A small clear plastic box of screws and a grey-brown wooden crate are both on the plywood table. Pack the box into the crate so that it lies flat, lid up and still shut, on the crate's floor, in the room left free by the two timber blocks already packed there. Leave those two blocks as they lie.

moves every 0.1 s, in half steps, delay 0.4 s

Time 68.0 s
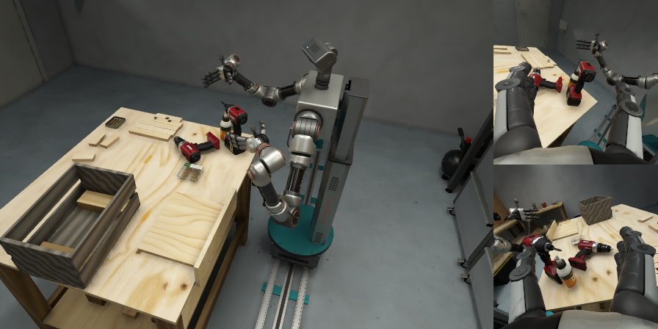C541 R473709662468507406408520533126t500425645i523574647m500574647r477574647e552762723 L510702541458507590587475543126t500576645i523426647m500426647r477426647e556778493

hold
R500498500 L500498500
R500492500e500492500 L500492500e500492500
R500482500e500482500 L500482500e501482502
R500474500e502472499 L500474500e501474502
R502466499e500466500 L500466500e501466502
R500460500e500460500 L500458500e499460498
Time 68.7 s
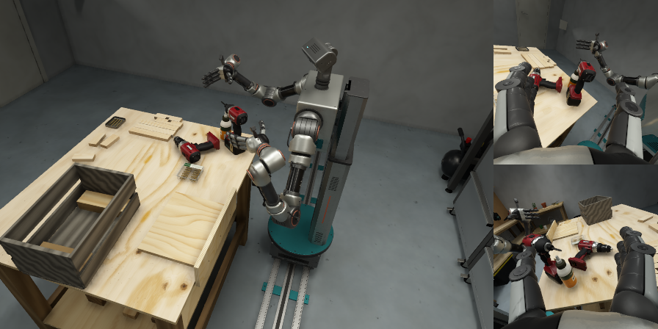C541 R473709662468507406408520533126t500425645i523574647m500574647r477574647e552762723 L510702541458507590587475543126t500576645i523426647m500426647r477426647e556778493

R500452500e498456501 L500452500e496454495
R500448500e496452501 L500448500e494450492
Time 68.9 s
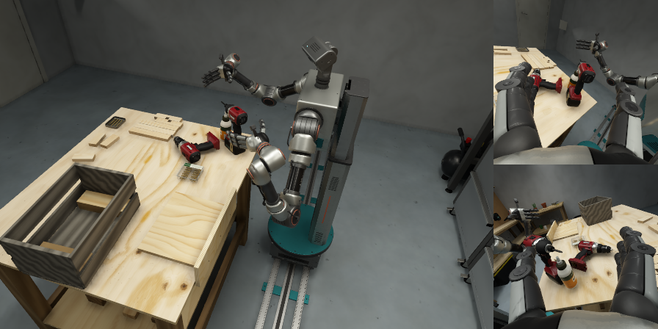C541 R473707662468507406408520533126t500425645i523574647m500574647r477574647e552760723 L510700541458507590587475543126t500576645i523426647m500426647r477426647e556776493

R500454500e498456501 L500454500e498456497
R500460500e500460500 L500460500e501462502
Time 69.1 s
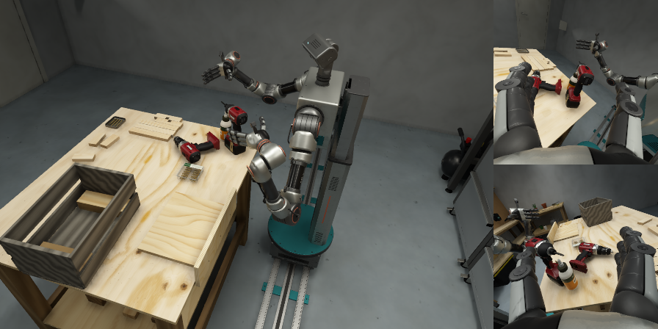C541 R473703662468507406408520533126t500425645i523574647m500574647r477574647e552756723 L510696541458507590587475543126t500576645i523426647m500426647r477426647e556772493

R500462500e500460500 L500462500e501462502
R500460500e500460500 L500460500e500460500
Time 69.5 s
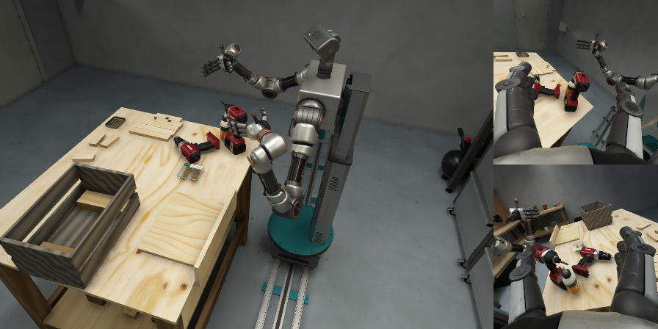C541 R473692662468507406408520533126t500425645i523574647m500574647r477574647e551746723 L510686541458507590587475543126t500576645i523426647m500426647r477426647e555762492

R500462500e502462499 L500464500e502462503
R500460500e500460500 L500460500e501460502
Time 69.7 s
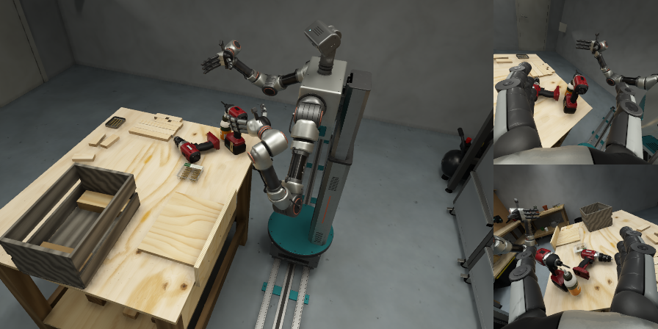C541 R473689662468507406408520533126t500425645i523574647m500574647r477574647e551741723 L510682541458507590587475543126t500576645i523426647m500426647r477426647e555758492

R500456500e500458500 L500456500e499458498
R500460500e500460500 L500458500e500460500
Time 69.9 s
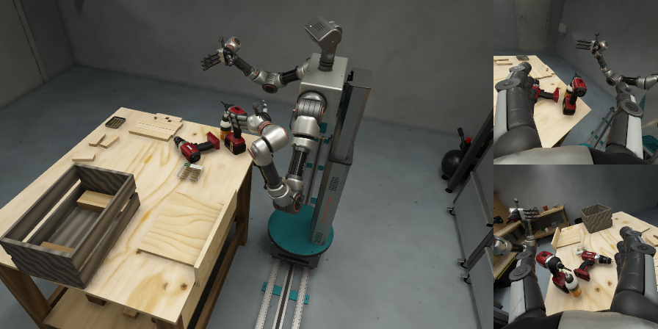C541 R473683662468507406408520533126t500425645i523574647m500574647r477574647e551737723 L510677541458507590587475543126t500576645i523426647m500426647r477426647e555753492

R500460500e500460500 L500460500e500460500
R500460500e500460500 L500462500e500462500
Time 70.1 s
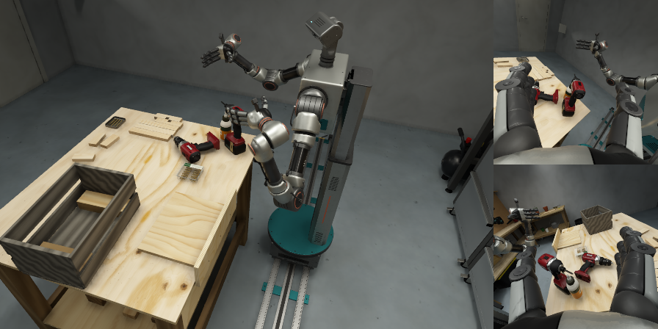C541 R473680662468507406408520533126t500425645i523574647m500574647r477574647e551732723 L510673541458507590587475543126t500576645i523426647m500426647r477426647e556749492

R500462500e500462500 L500462500e501462502
R500462500e500460500 L500460500e501460502
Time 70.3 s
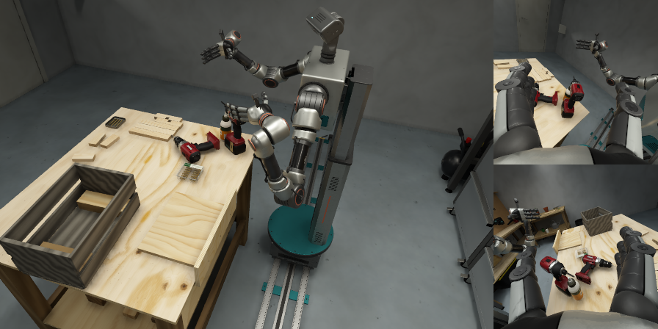C541 R473674662468507406408520533126t500425645i523574647m500574647r477574647e551728723 L510667541458507590587475543126t500576645i523426647m500426647r477426647e555744492

R500460500e500458500 L500460500e501460502
R500460500e500460500 L500460500e501460502
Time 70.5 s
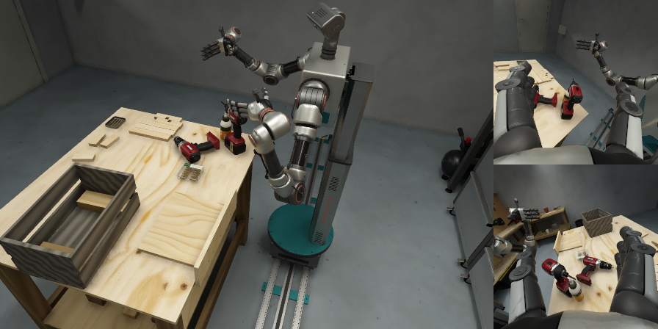C541 R473671662468507406408520533126t500425645i523574647m500574647r477574647e551723723 L510664541458507590587475543126t500576645i523426647m500426647r477426647e555739492

R500458500e500458500 L500458500e499458498
R500460500e500460500 L500460500e500460500
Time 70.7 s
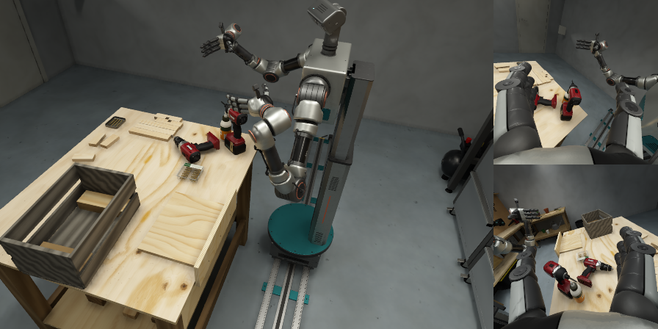C541 R473666662468507406408520533126t500425645i523574647m500574647r477574647e551719723 L510660541458507590587475543126t500576645i523426647m500426647r477426647e555735492

R500460500e500460500 L500460500e501462502
R500460500e500460500 L500460500e500460500
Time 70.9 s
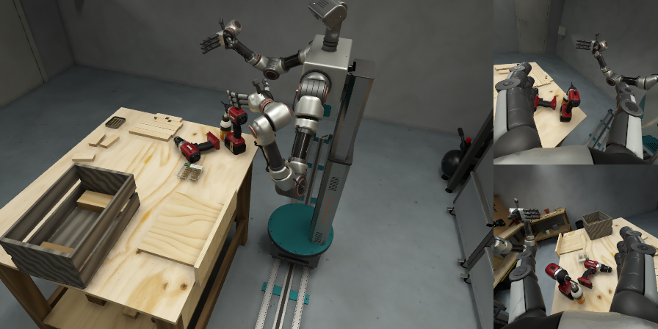C541 R473661662468507406408520533126t500425645i523574647m500574647r477574647e551714723 L510654541458507590587475543126t500576645i523426647m500426647r477426647e556731492

R500460500e500460500 L500460500e500462500
R500460500e500460500 L500460500e498462501
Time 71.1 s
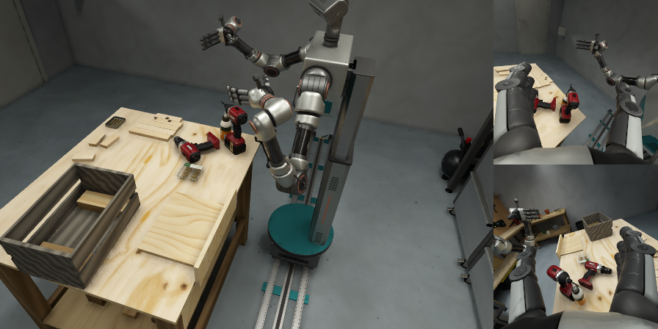C541 R473656662468507406408520533126t500425645i523574647m500574647r477574647e551710723 L510649541458507590587475543126t500576645i523426647m500426647r477426647e555726492

R500464500e502462499 L500464500e502464503
R500472500e504466499 L500472500e507470510
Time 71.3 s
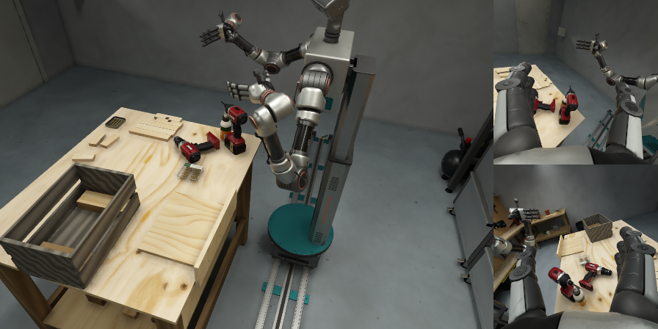C541 R473652662468507406408520533126t500425645i523574647m500574647r477574647e551705723 L510645541458507590587475543126t500576645i523426647m500426647r477426647e556721492

R500480500e504476499 L500480500e506478508
R500488500e502486499 L501488502e502488503
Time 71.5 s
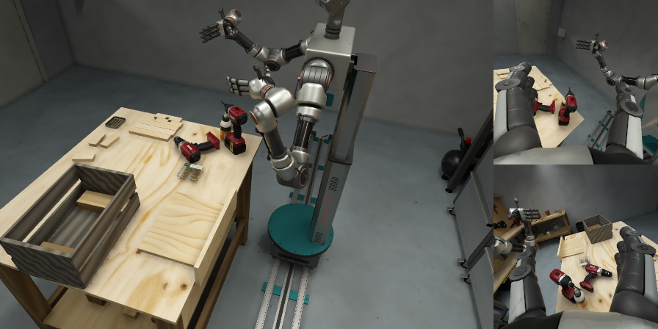C541 R473649662468507406408520533126t500425645i523574647m500574647r477574647e551701723 L510642541458507590587475543126t500576645i523426647m500426647r477426647e556717492

hold
hold
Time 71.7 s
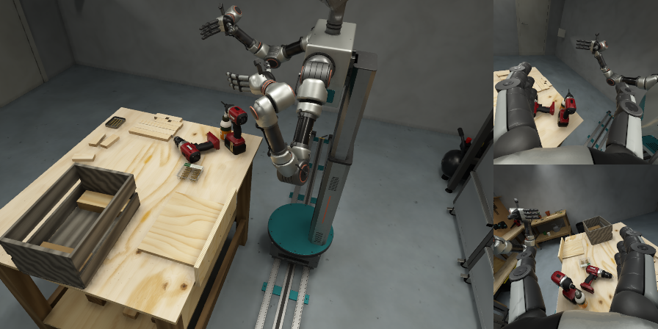C541 R473643662468507406408520533126t500425645i523574647m500574647r477574647e551696723 L510636541458507590587475543126t500576645i523426647m500426647r477426647e556713492

hold
B500503499
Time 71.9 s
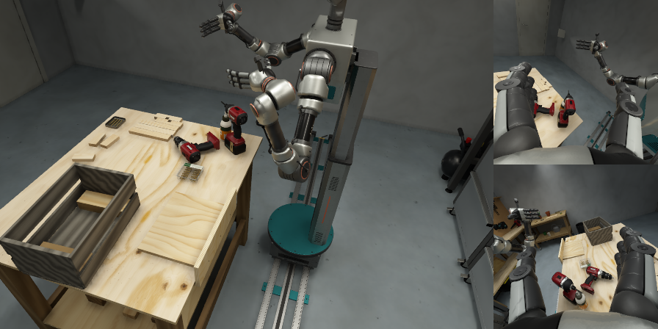C541 R473641662468507406408520533126t500425645i523574647m500574647r477574647e552693723 L510634541458507590587475543126t500576645i523426647m500426647r477426647e556710494

B500508497
B500515495
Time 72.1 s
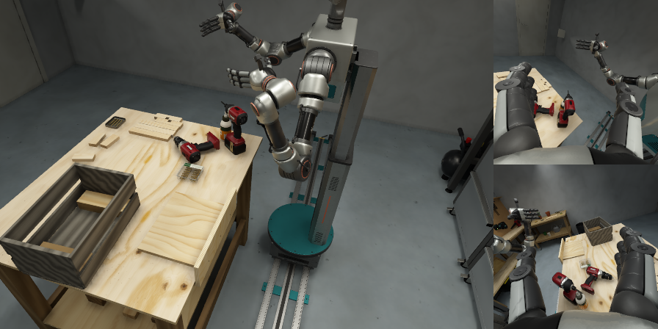C541 R473640662468507406408520533126t500425645i523574647m500574647r477574647e552693723 L510634541458507590587475543126t500576645i523426647m500426647r477426647e557710494

B500522492
B500529490
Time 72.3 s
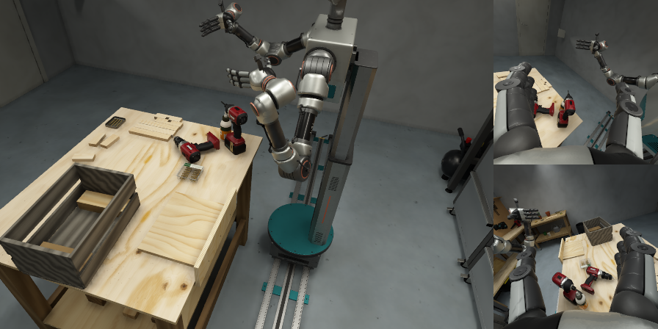C541 R473641662468507406408520533126t500425645i523574647m500574647r477574647e552693723 L510634541458507590587475543126t500576645i523426647m500426647r477426647e556710494

L497502492 B500535488
B499541485
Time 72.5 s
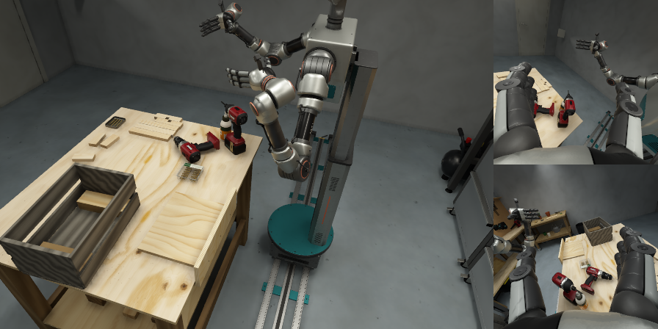C541 R473640662467507406408520533126t500425645i523574647m500574647r477574647e552693722 L509633541458507590587475542126t500576645i523426647m500426647r477426647e556710492

B498547483
B498552482
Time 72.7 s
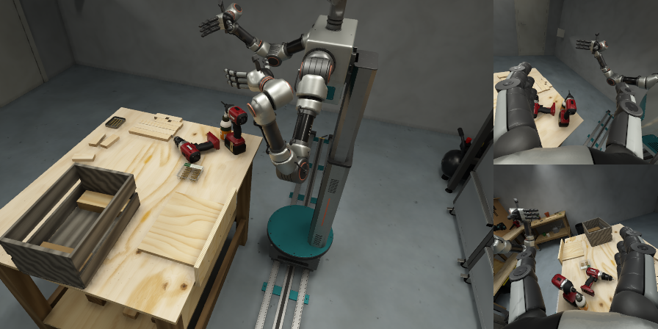C541 R472640659466507406408520535126t500425645i523574647m500574647r477574647e552693718 L507633538459507591588475541126t500576645i523426647m500426647r477426647e553710489

B497556481
B496560479
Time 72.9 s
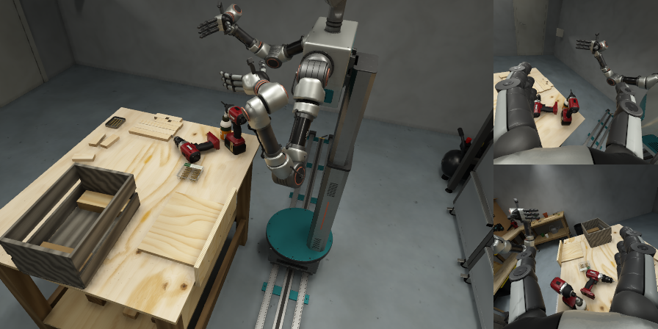C541 R471640655465507407409520536126t500425645i523574647m500574647r477574647e551693712 L505634533460507591588475540126t500576645i523426647m500426647r477426647e548710482

B495563477
B493566476
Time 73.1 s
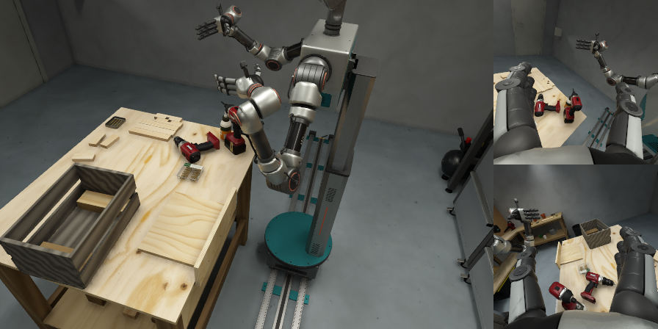C541 R469640648462507408410520539126t500425645i523574647m500574647r477574647e552693704 L499634525463507593589475537126t500576645i523426647m500426647r477426647e542710474

B492568476
B490569476
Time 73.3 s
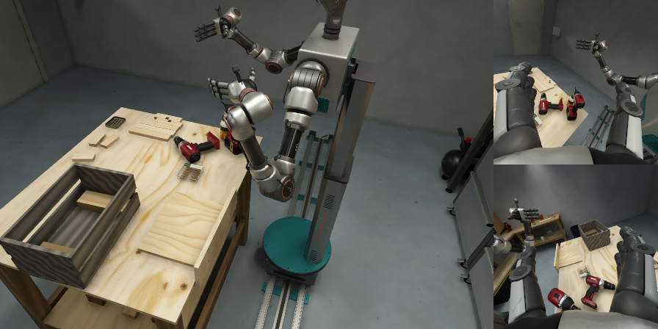C541 R467640640459507409411520541126t500425645i523574647m500574647r477574647e551693693 L493634516466507594590475535126t500576645i523426647m500426647r477426647e535710464

B489569476
B488569475
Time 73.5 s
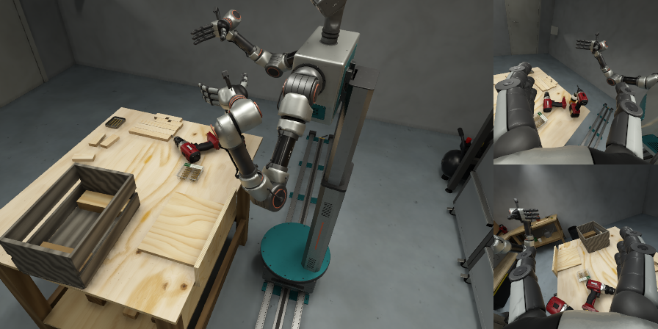C541 R465640631456507410413520544126t500425645i523574647m500574647r477574647e551693682 L487634506469507595592475532126t500576645i523426647m500426647r477426647e527710453

B486568475
B486567476
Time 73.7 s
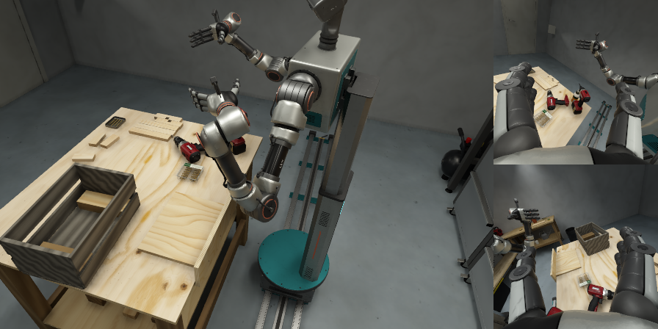C541 R463640621453507412414520548126t500425645i523574647m500574647r477574647e551693669 L480634496473507596593475528126t500576645i523426647m500426647r477426647e519710441

B485565477
B484561478
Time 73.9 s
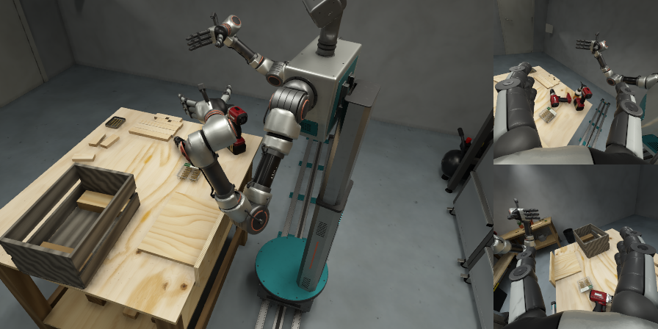C541 R461640611450507414416520551126t500425645i523574647m500574647r477574647e551693655 L474634485476507597594475525126t500576645i523426647m500426647r477426647e510710429

B484557479
B484554480
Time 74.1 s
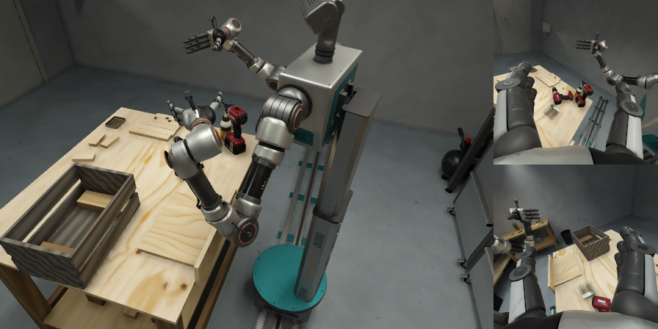C541 R460640600446507416418520554126t500425645i523574647m500574647r477574647e551693641 L467634474480507598595475521126t500576645i523426647m500426647r477426647e501710417

B484549482
B485544484
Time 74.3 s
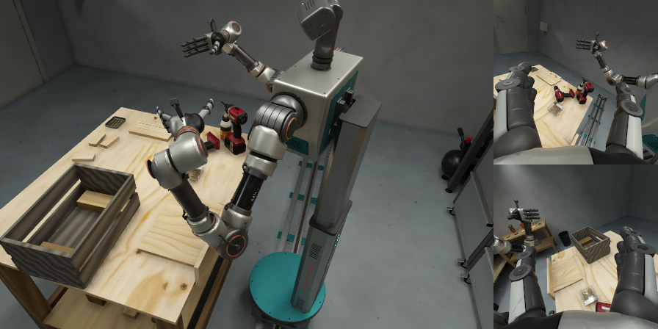C541 R458640591443507418420520557126t500425645i523574647m500574647r477574647e551693628 L461634464484507598595475517126t500576645i523426647m500426647r477426647e493710406

B488538486
B489532487
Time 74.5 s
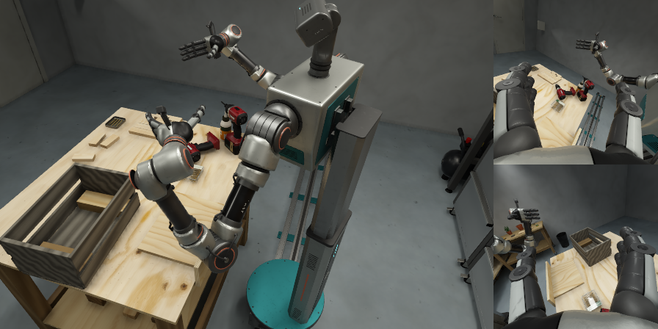C541 R457640581441507420422520560126t500425645i523574647m500574647r477574647e551693616 L456634455487507599596475514126t500576645i523426647m500426647r477426647e486710396

B490526490
B492520492
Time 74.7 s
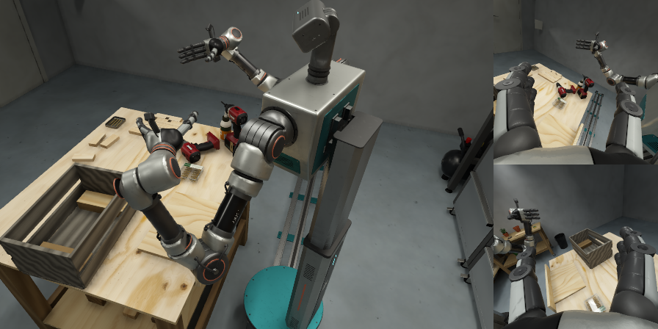C541 R456640573438507422424520562126t500425645i523574647m500574647r477574647e552693605 L452634447490507599596475511126t500576645i523426647m500426647r477426647e480710387

B494514495
B497508497
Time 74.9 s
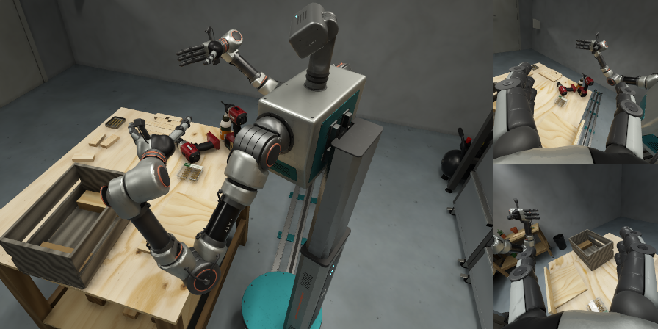C541 R456640567436507423425520564126t500425645i523574647m500574647r477574647e551693597 L448634440492507599596475509126t500576645i523426647m500426647r477426647e475710380

hold
hold
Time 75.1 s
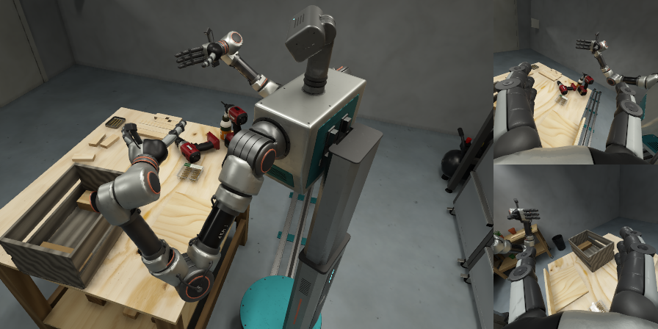C541 R455640564435507424426520565126t500425645i523574647m500574647r477574647e552693591 L446634437494507600596475508126t500576645i523426647m500426647r477426647e472710376

hold
hold
